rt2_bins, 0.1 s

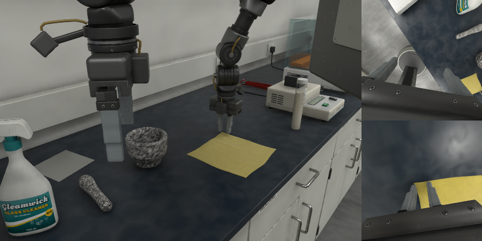R 179 -668 823, 0 0 -100, -80 60 0, 24. L 453 -60 1107, 0 0 -100, 0 -100 0, 110. Camera 381 339 1293, -3 -92 -39, -100 4 -1

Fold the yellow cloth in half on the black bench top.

0 128 128 127 128 128 128 200 128 128 128 128 128 128 0
